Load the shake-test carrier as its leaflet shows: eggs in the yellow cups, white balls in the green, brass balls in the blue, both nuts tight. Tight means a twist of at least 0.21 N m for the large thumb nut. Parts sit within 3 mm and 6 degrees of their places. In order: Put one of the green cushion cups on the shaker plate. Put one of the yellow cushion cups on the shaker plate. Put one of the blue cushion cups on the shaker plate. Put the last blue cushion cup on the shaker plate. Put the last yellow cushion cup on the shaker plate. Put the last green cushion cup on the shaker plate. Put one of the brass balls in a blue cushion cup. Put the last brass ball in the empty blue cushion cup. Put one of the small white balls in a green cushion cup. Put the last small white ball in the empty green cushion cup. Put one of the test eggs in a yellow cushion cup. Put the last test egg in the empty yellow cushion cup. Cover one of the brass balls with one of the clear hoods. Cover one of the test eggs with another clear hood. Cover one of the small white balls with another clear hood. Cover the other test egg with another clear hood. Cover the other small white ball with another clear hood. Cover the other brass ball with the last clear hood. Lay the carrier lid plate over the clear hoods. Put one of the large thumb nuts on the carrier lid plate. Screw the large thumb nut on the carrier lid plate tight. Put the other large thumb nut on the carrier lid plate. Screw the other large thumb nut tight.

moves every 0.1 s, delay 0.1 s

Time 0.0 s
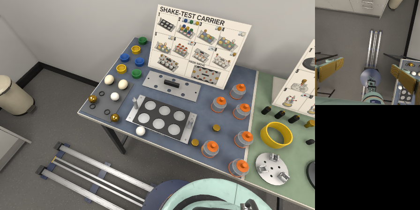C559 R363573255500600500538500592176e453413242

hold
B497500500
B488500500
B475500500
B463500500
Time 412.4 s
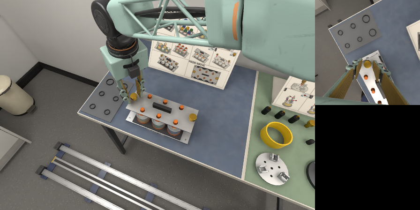C559 R474639349500600500573500568045e556518272

R500500500500470500500
R500500500500469500500
R500500500500469500500
R500500500500469500500
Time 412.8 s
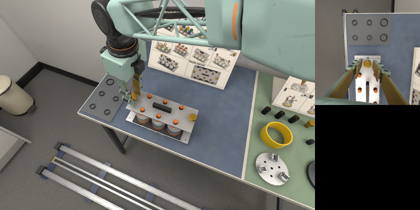C559 R474639349500600500535500594045e556518272

R500500500500475500500
R500500500500488500500
hold
hold
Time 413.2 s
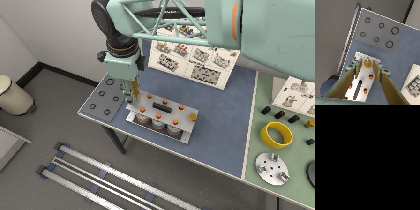C559 R474639349500600500518500598045e556519272

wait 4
R500500500500500500460
R500500500500500500460
R500500500500500500460
R499500500500500500461
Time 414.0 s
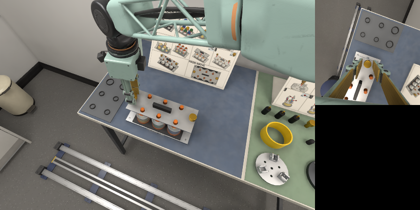C559 R474639349500600500519500598029e556519272

hold
hold
R500500500
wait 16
R500500500500502500500
R500500500500509500500
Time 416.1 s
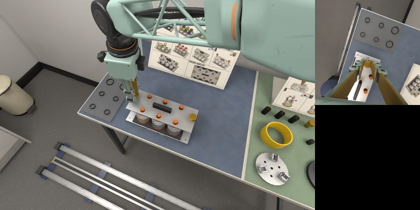C559 R474639349500600500521500598028e556519272

R500500500500514500500
R500500500500515500500
R500500500500515500500
R500500500500516500500
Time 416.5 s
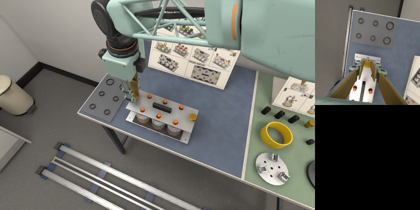C559 R474639349500600500540500591028e556519272

R500500500500516500500
R500500500500515500500
R500500500500515500500
R500500500500515500500
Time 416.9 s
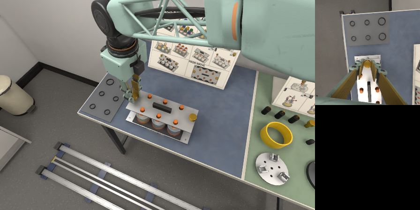C559 R474639349500600500563500578028e556518272

R500500500500515500500
R500500500500515500500
R500500500500516500500
R500500500500516500500
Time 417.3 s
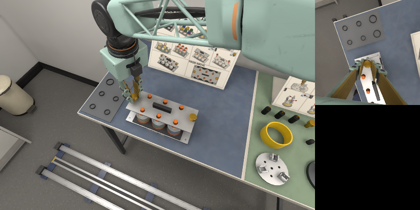C559 R474639349500600500577500563028e556518272

R500500500500515500500
R500500500500515500500
R500500500500515500500
R500500500500515500500
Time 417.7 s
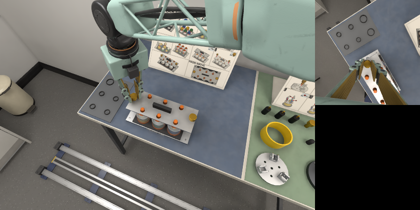C559 R474639349500600500590500544028e556518272

R500500500500513500500
hold
hold
hold
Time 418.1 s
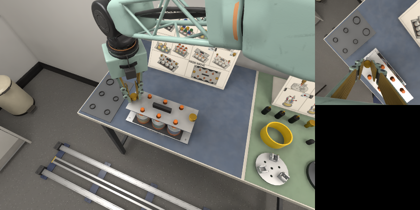C559 R474639349500600500594500533028e556518272

R500500500500507500500
R500500500500521500500
R500500500500532500500
R500500500500535500500
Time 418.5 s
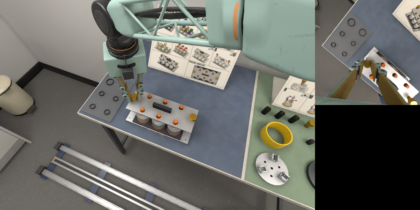C559 R474639349500600500600500506028e556518272

R499500500500536500500
R499500500500536500500
R500500500500533500500
R500500500500525500500
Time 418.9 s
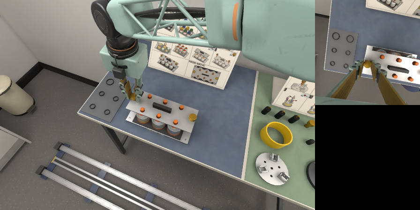C559 R474639349500600500590500457029e556518272

R500500500500491500500
hold
R500500500500492500500
hold
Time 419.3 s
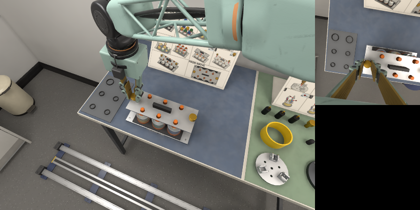C559 R474639349500600500593500464028e556518272

hold
R500500500500500500516
hold
hold
hold
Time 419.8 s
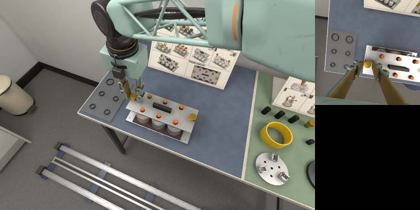C559 R474639349500600500593500464045e556518272

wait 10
R500500500500495500500
R500500500500483500500
R500500500500473500500
R500500500500470500500
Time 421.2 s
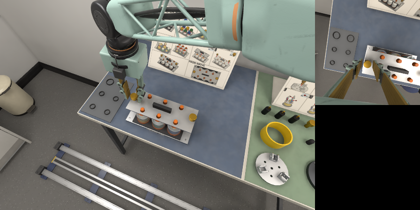C559 R474639349500600500598500480045e556518272

R500500500500469500500
R500500500500469500500
R500500500500469500500
R500500500500469500500
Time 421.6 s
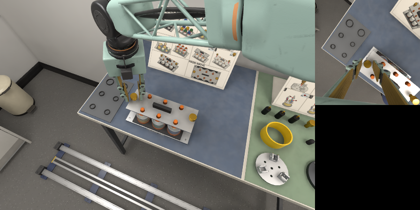C559 R474639349500600500597500526045e556518272

R500500501500469500500
R500500501500475500500
R500500500500486500500
hold
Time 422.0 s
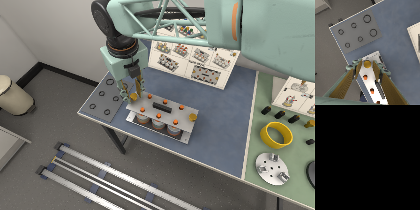C559 R474639349500600500578500563045e556518272

hold
hold
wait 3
R500500500500500500460
R500500500500500500460
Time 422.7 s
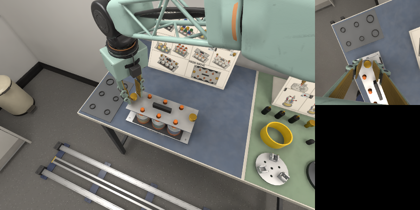C559 R474639349500600500578500563045e556518272

R500500500500500500460
R500500500500500500465
hold
hold
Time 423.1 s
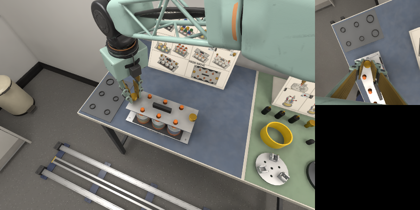C559 R474639349500600500578500563028e556518272

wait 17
R500500500500502500500
R500500500500506500500
R500500500500510500500
R500500500500511500500
R500500500500508500500
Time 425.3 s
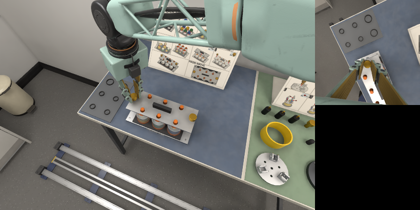C559 R474639349500600500584500554028e556518272

R500500500500498500500
R500500500500495500500
hold
hold
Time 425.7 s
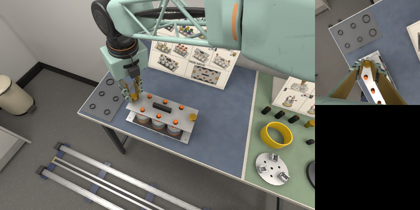C559 R474639349500600500583500556028e556518272

hold
R500500500500499500516
hold
hold
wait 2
